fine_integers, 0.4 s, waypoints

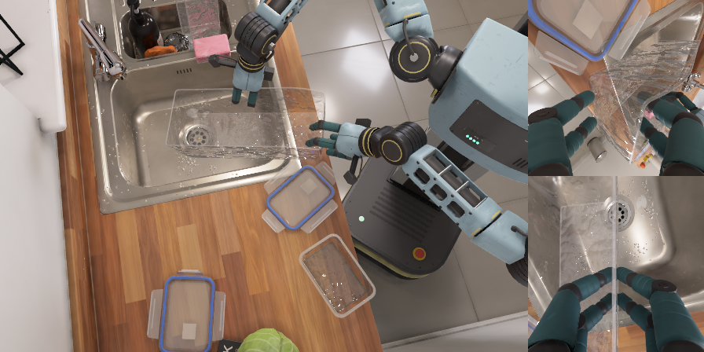R 255 -541 967, 17 -7 -98, -90 -42 -12, 0, tips 18 -6 130, 19 6 130, -19 6 130, -19 -6 130. L 261 -322 995, 3 -67 -74, 36 -68 64, 49, tips 19 32 130, 19 -33 131, -19 -32 131, -19 34 131. Camera 681 -208 1972, -27 -17 -95, -54 84 0
25509,-54103,96678,-26049,16722,-2776,0,1848,-630,13012,1857,614,13003,-1857,647,13025,-1857,-596,13018,26062,-32176,99453,23638,4514,-1391,4921,1857,3230,13040,1857,-3312,13084,-1857,-3233,13060,-1857,3362,13055

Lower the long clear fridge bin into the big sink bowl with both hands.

25748,-54802,96335,-26059,16516,-2304,0,1849,1554,11716,1857,-2648,10528,-1857,-2742,10435,-1857,2663,10542,25666,-30582,103570,23866,4590,-1257,4987,1857,3253,13042,1857,-3327,13098,-1857,-3218,13074,-1857,3381,13051
